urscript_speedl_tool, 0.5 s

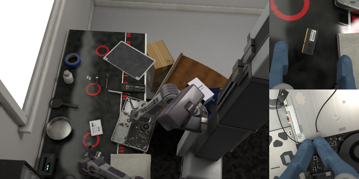R 79 1458 695, 10 94 33, 95 0 -30, 0. L -158 1383 431, 14 84 53, 96 0 -27, 72. Base. Camera 1491, 4 85 53, 100 -4 0

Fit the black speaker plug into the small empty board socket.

speedl(in_tool([0.000, 0.000, 0.000, -0.01, 0.00, 0.02]), a=5) # right
rq_move(255) # right
speedl(in_tool([0.000, 0.000, 0.000, 0.00, 0.00, 0.00]), a=5) # left
rq_move(0) # left
set_base([0.000, 0.000, 0.000])
